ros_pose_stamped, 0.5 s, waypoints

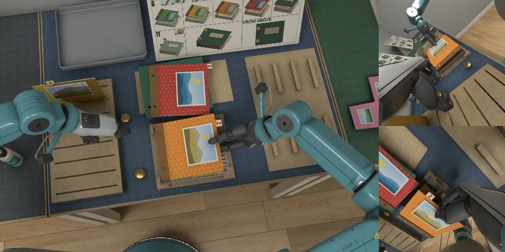R 432 -240 63, 0 96 -28, -3 -28 -96, 0, tips 14 40 123, 21 52 125, 3 53 125. L 469 21 89, 0 1 -100, -2 100 1, 23, tips 16 -20 106, 16 -74 107, 6 -44 74. Base. Camera 199 -143 979, 29 -4 -95, -14 -99 0
right_pose: {position: {x: 0.4318, y: -0.2398, z: 0.0626}, orientation: {x: -0.800, y: 0.013, z: 0.008, w: 0.600}}
right_gripper: {position: 0.0000}
right_thumb: {thumb_x: 0.0141, thumb_y: 0.0399, thumb_z: 0.1235}
right_index: {index_x: 0.0211, index_y: 0.0519, index_z: 0.1253}
right_middle: {middle_x: 0.0027, middle_y: 0.0533, middle_z: 0.1246}
left_pose: {position: {x: 0.4687, y: 0.0207, z: 0.0889}, orientation: {x: 0.009, y: -1.000, z: -0.003, w: 0.002}}
left_gripper: {position: 0.0231}
left_thumb: {thumb_x: 0.0161, thumb_y: -0.0205, thumb_z: 0.1062}
left_index: {index_x: 0.0165, index_y: -0.0736, index_z: 0.1073}
left_middle: {middle_x: 0.0064, middle_y: -0.0435, middle_z: 0.0737}
base: {forward: 0.0000, left: 0.0000, turn_left: 0.000}

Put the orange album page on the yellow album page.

right_pose: {position: {x: 0.4322, y: -0.2380, z: 0.0627}, orientation: {x: -0.817, y: 0.016, z: 0.011, w: 0.576}}
right_thumb: {thumb_x: 0.0201, thumb_y: 0.0800, thumb_z: 0.0985}
right_index: {index_x: 0.0181, index_y: 0.0223, index_z: 0.1067}
right_middle: {middle_x: 0.0052, middle_y: 0.0388, middle_z: 0.1164}
left_gripper: {position: 0.0234}
left_thumb: {thumb_x: 0.0160, thumb_y: -0.0205, thumb_z: 0.1062}
left_index: {index_x: 0.0162, index_y: -0.0736, index_z: 0.1072}
left_middle: {middle_x: 0.0064, middle_y: -0.0434, middle_z: 0.0734}
